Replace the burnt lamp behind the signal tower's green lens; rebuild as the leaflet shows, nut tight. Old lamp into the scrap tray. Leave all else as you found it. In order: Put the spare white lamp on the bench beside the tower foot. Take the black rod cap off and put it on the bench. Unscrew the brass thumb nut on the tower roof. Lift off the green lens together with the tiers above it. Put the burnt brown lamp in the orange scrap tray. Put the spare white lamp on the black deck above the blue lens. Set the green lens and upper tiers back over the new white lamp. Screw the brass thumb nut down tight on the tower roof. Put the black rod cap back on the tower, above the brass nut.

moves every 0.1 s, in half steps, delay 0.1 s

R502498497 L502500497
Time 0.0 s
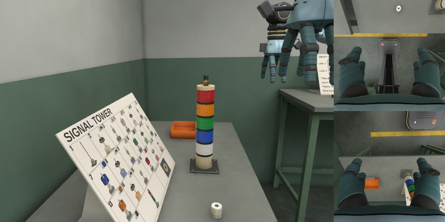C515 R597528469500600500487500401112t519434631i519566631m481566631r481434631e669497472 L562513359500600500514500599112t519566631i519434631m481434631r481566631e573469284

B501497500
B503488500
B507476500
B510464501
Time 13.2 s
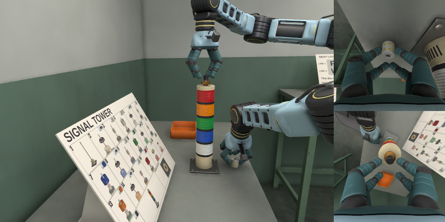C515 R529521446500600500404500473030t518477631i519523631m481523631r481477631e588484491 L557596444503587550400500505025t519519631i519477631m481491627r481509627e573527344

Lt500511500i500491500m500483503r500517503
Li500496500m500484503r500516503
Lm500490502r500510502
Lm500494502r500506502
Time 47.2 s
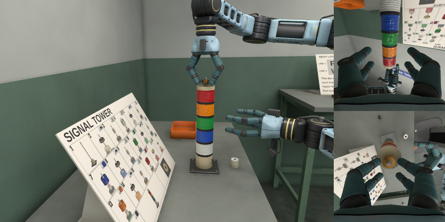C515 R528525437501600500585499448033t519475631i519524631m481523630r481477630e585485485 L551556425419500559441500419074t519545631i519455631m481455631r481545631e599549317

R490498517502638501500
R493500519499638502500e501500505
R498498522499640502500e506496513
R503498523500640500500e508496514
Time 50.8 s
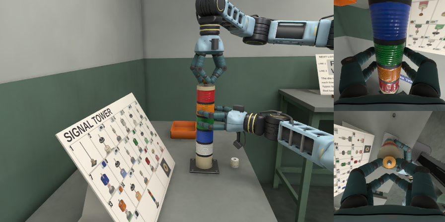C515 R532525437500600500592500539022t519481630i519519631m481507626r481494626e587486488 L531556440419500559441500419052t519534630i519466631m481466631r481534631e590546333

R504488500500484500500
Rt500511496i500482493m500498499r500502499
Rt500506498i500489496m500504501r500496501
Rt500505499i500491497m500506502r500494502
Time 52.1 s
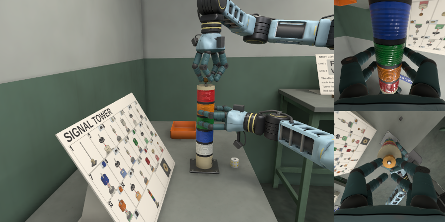C515 R532524437500600500586500550024t519480631i519520631m481511628r481489628e587485488 L531555440419500559441500419052t519534630i519466631m481466631r481534631e590546333

R504498498t500497500i500503500m500503500r500497500 L501488498
R504496498t500500499i500500499m500501500r500499500
R504482498t500498500i500502500m500503500r500497500
R503464499500502500500t500495500i500505500m500509501r500491501
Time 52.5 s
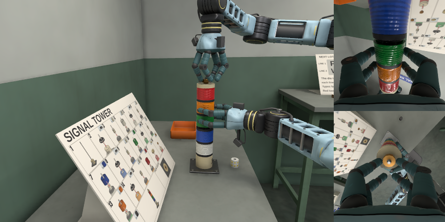C515 R533523437500600500586500550027t519478631i519521631m481513628r481487628e587485488 L531554440419500559441500419052t519534630i519466631m481466631r481534631e590546333

R506440506496508507500t500494500m500511502r500489502
R511422513489516515500t500496500m500510502r500489502 L504496498
R517414526481528524500m500507502r500492502 L504492498
R522416541473536530500m500505501 L504486500
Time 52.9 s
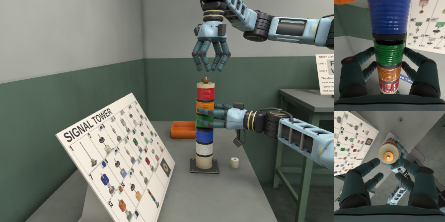C515 R533511439492600495590509543037t519473631i519526631m481524630r481476630e590481492 L531554440419500559441500419052t519534630i519466631m481466631r481534631e590546333

R524440563466544531500i500501500 L503474499
R521466582458546529500e594522601 L502460501
R520504596450546522500 L501436498
R517536601445544514500 L501416498
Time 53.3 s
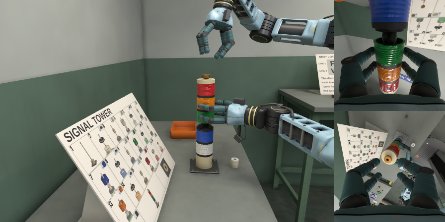C515 R536504451472593477594532513038t519473631i519527631m481527631r481474631e605484509 L531548440419500559441500419052t519534630i519466631m481466631r481534631e588545332

R520572593441542502500 L501398498e469472498
R521600579436538490500 L501390498e464466502
R522622562436534479500 L501386498e462462505
R519630546437528472500 L502386497
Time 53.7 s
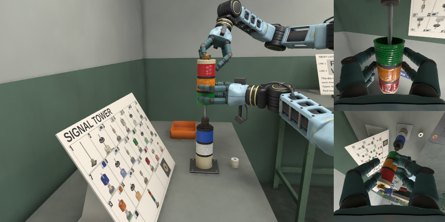C515 R539519465466581453594528480038t519473631i519527631m481527631r481474631e626493520 L531530440419500559441500419052t519534630i519466631m481466631r481534631e583540332

R517622533447522471500 L502392497
R515604525455518474500 L500402496
R511578516467512481500 L493426489
R509554508478508487500 L484448479
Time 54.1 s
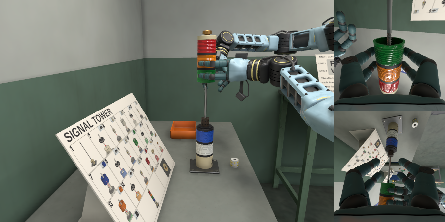C515 R542538470471570434593505464038t519473631i519527631m481527631r481474631e633498522 L531514440419501559441500419052t519533630i519466631m481466631r481534631e578534334

R505530503488504493500 L465472461
L447486444
L431494427
L422498419
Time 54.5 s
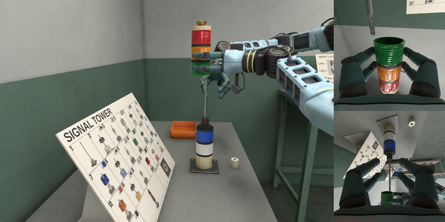C515 R542541470472567431592500462038t519473631i519527631m481527631r481474631e633499522 L523510432419500559441500419052t519533630i519466631m481466631r481534631e577531326

R504498498 L422498419
L428498425
L445496440
L459496455
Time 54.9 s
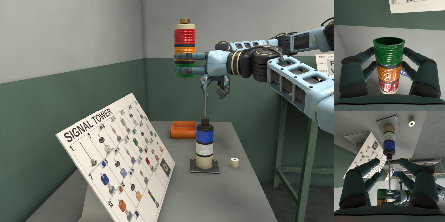C515 R542541470472567431593500462038t519473631i519527631m481527631r481474631e633499522 L510510420419500559441500419052t519533630i519466631m481466631r481534631e577527316

L478498473
hold
hold
hold
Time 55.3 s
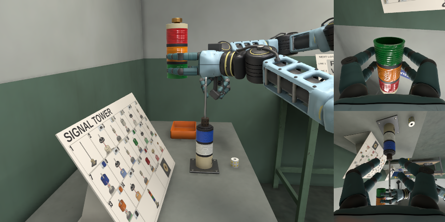C515 R542541470472567431593500462038t519473631i519527631m481527631r481474631e633499522 L507511417419500559441500419052t519533630i519466631m481466631r481534631e577527314

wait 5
R502498497
L503496495
hold
hold
R502498497
hold
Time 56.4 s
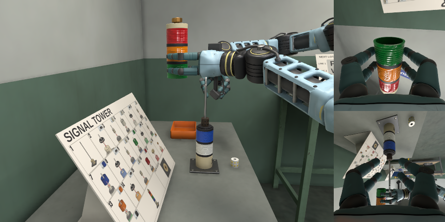C515 R542541470472567431593500462038t519473631i519527631m481527631r481474631e633499522 L507510416419500559441500419052t519533630i519466631m481466631r481534631e577526314

R501498494
R494502478
R486508457
R472520425
R461528401e434522478
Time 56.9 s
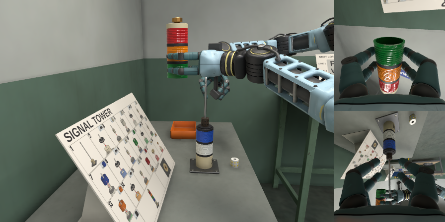C515 R540543464472567431593500462038t519473631i519527631m481527631r481474631e629501521 L507510416419500559441500419052t519533630i519466631m481466631r481534631e577526314

R460534391 Le496494500
R461536396
R469538415t500503499i500494499m500494499r500506499 L504498498
R476542430t500502500i500498500m500498500r500502500
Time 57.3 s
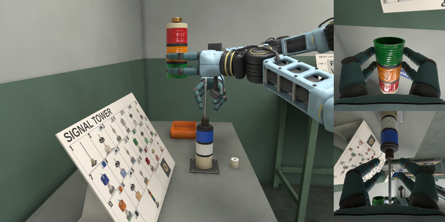C515 R532549447473567431593499463037t519473631i519526631m481526631r481474631e618505516 L507510416419500559441500419052t519533630i519466631m481466631r481534631e577526313

R483540446t500505500i500492499m500493499r500507499
R486536457t500501501i500500501m500501501r500499501
R491524472t500504500i500493499m500493499r500507499
Rt500499501i500503501m500502501r500497501
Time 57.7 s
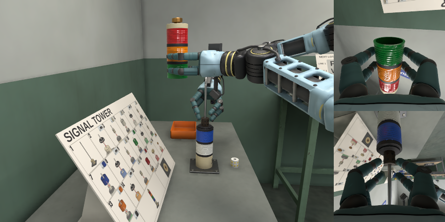C515 R529556439472567431593500462029t519477631i519522631m481522631r481478631e613509512 L507510416419500559441500419052t519533630i519466631m481466631r481534631e577526313

Rt500499500
Rt500505500i500496501m500497501r500503501
Rt500505500i500495500r500504500
Rt500505500r500505500
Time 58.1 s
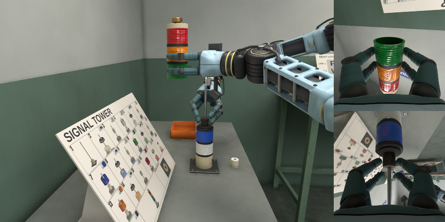C515 R529556439472567431593500462024t519480631i519520632m481520631r481480631e612509512 L507510416419500559441500419052t519533630i519466631m481466631r481534631e577526313

Rt500500499i500499500m500495500r500505500
Rt500505498i500491497m500493497r500507497
Rt500510496i500483493m500486494r500514494
Rt500515495i500477490m500482491r500518491
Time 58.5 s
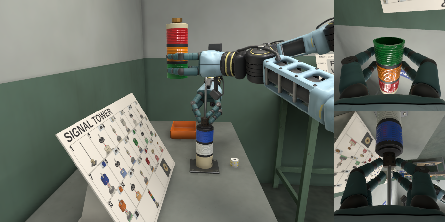C515 R529556439472567431593500462021t519481630i519518631m481512629r481488629e612509512 L507510416419500559441500419052t519533630i519466631m481466631r481534631e577526313

Rt500514495m500486493r500514493
Rt500514495m500491496r500509496
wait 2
R503480499
R503458499
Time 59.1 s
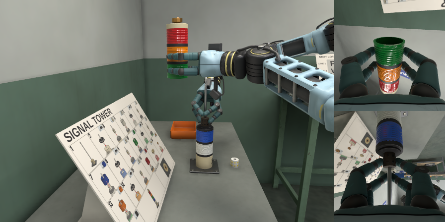C515 R529556439472567431593500462020t519482630i519518631m481506627r481494626e612509512 L507510416419500559441500419052t519533630i519466631m481466631r481534631e577526313

R503426499
R504404498
R503386499e494458506
R503378499
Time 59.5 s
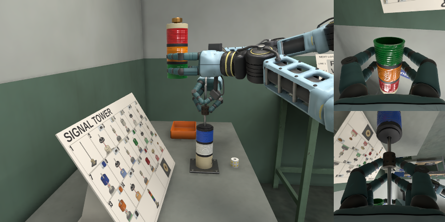C515 R529541439472567431592500462020t519482630i519518631m481506627r481494626e613504513 L507510416419500559441500419052t519533630i519466631m481466631r481534631e577526313

R503374499
R503376499
R503384499
R501398503501502498500
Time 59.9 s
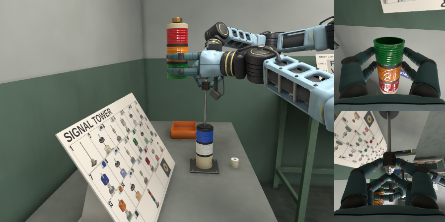C515 R529521439472567431592500462020t519482630i519518631m481506627r481494626e611497513 L507510416419500559441500419052t519533630i519466631m481466631r481534631e577526313

R498420515505508496500e489466496
R493440531509516493500e494464499
R489466549512526488500
R486490564514536485500
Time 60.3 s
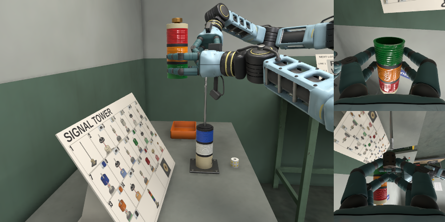C515 R528509443469571436589498455020t519482630i519518631m481506627r481494626e610492513 L507510416419500559441500419052t519533630i519466631m481466631r481534631e577526313

R480520586513550478500
R476544604512564472500
R472566623510576471500
R470580633507584472500
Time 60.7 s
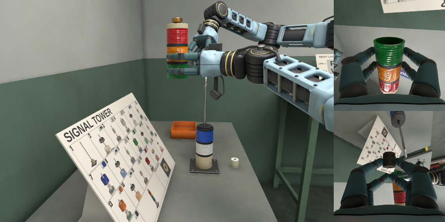C515 R523515461462580453568490427020t519482630i519518631m481506627r481494626e613490515 L507510416419500559441500419052t519533630i519466631m481466631r481534631e577526313

R474590635507586476500
R476594636506586482500e519508511
R479598634505582491500
R481600631505578499500
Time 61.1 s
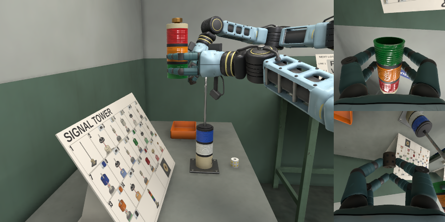C515 R518531484454586477523486404020t519482630i519518631m481506627r481494626e618492517 L507510416419500559441500419052t519533630i519466631m481466631r481534631e577526313

R484604625508572507500
R486608622511564513500
R489612617514554520500
R491614611516544524500
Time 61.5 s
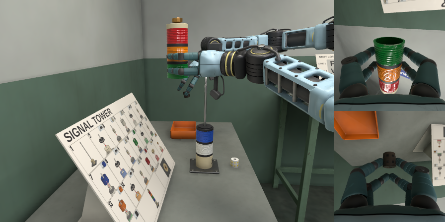C515 R515549507445583500485491401020t519482630i519518631m481506627r481494626e621497518 L507510416419500559441500419052t519533630i519466631m481466631r481534631e577526313

R492614604519536527500
R494612596521530528500
R496602581519524527500
R496588565516518524500
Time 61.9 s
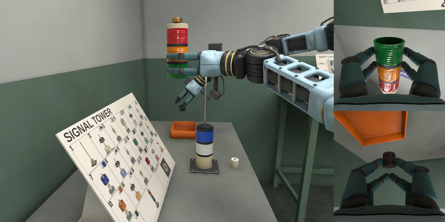C515 R513568524435573520467497406020t519482630i519518631m481506627r481494626e622503518 L507510416419500559441500419052t519533630i519466631m481466631r481534631e577526313

R499568541511512516500e485532486
R502550520
R503528506504502505500
hold
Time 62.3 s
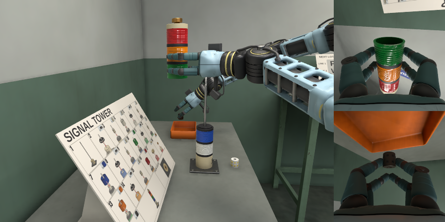C515 R512578531431567527462499407020t519482630i519518631m481506627r481494626e620508516 L507510416419500559441500419052t519533630i519466631m481466631r481534631e577526313

Lt500484498m500525494
hold
R502498497
R502502497
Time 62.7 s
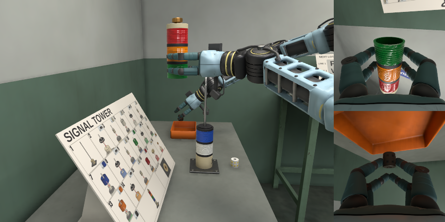C515 R512579531431567528462500407020t519482630i519518631m481506627r481494626e620508516 L507510416419500559441500419052t519534631i519466631m481466631r481534631e577526313

R505516491
R509532489
R509550489
R508562491
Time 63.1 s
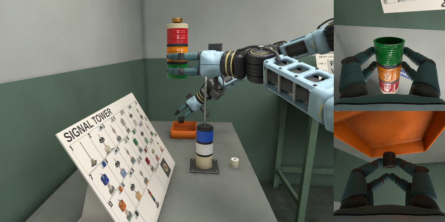C515 R513583530431567528462500407020t519482630i519518631m481506627r481494626e619510515 L507510416419500559441500419052t519534631i519466631m481466631r481534631e577526313

R504560493
R503552495t500510497i500483494m500494498r500506498
R502532497t500503499i500494498m500498499r500502499
Rt500499500i500501500m500501500r500499500
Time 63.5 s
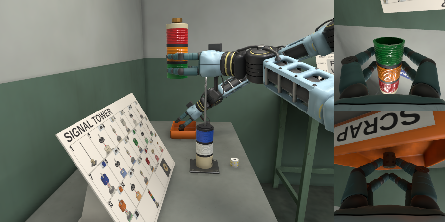C515 R513593529431567528463500407020t519482630i519518631m481506627r481494627e617516512 L507510416419500559441500419052t519534631i519466631m481466631r481534631e577526313

R504500498t500497500i500503500m500503500r500497500
Rt500495500i500505500m500505500r500495500
Rt500490500i500509499m500515502r500486502
Rt500493500i500507500m500516503r500484503
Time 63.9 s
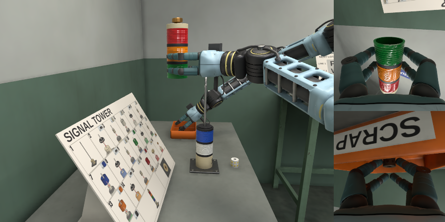C515 R514594529431567528462500407031t519476631i519523631m481512628r481488627e617516512 L507510416419500559441500419052t519534631i519466631m481466631r481534631e577526313

Rt500497500i500504500m500514503r500486503
Rm500509502r500491502
hold
Rm500503501r500497501
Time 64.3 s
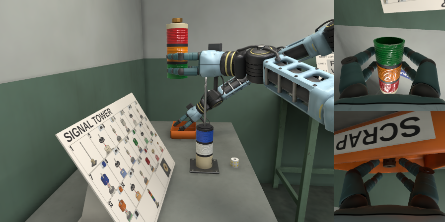C515 R513594529431567528462500407039t519473631i519527631m481526631r481474630e617516512 L507510416419500559441500419052t519534631i519466631m481466631r481534631e577526313

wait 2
R502480497
R502460497
R504434498
R507420492501498498500t500497500i500503500m500503500r500497500
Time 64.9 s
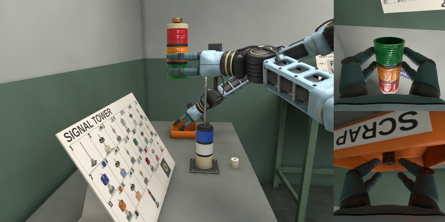C515 R513590529431567528462500407039t519473631i519527631m481527631r481473631e618513514 L507510416419500559441500419052t519534631i519466631m481466631r481534631e577526313

R518422478500488496500
R531432455501478491500
R550440430501462487500
R566444407501450482500
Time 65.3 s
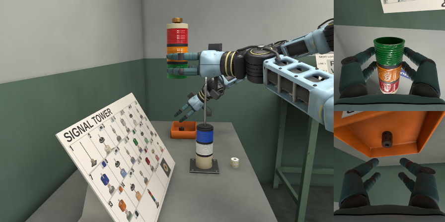C515 R517578524431569523469501405044t519470631i519530631m481530631r481471631e625506519 L507510416419500559441500419052t519534631i519466631m481466631r481534631e577526313

R583456386499438481500
R593472374498434483500
R601488367498432487500
R602500365496432491500
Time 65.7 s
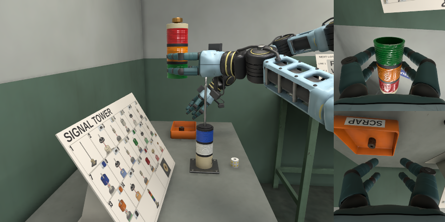C515 R530571506435576500503503400044t519470631i519530631m481530631r481470631e636499522 L507510416419500559441500419052t519534631i519466631m481466631r481534631e577526313

R603510364496430495500
R602518363494430499500
R598524361491432504500
R592530359489434507500
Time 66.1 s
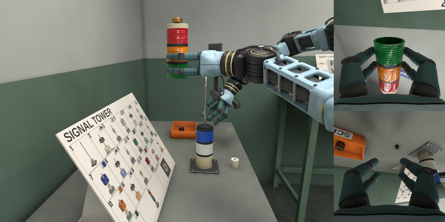C515 R547573482442577474542501409044t519470631i519530631m481530631r481470631e644497523 L507510416419500559441500419052t519534631i519466631m481466631r481534631e577526313

R581538362488438509500
R569542367486442512500e468522495
R552544384488452512500e456526493
R533540404488464512500
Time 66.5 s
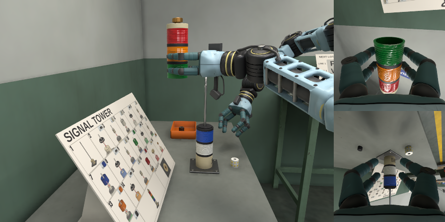C515 R560579459451571450571499429044t519470631i519530631m481530631r481470631e641500523 L507510416419500559441500419052t519534631i519466631m481466631r481534631e577526313

R515536430493478508500
R501528452
R497518473
R498508487500498500500
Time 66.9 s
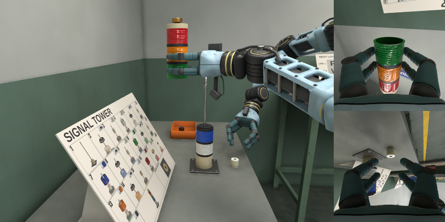C515 R563585448455567441579500439044t519470631i519530631m481530631r481470631e635504521 L507510416419500559441500419052t519534631i519466631m481466631r481534631e577526313

hold
hold
hold
hold
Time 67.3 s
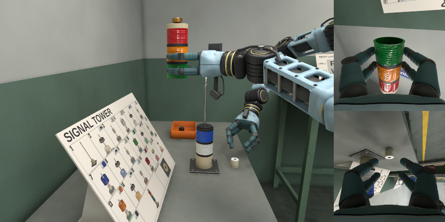C515 R562586447455567441580500440044t519470631i519530631m481530631r481470631e634505521 L507510416419500559441500419052t519534631i519466631m481466631r481534631e577526313

hold
R494508487t500504500i500495500m500495500r500505500
R485520477
R478534466t500504500m500495500
R476540462t500501501 L501498498
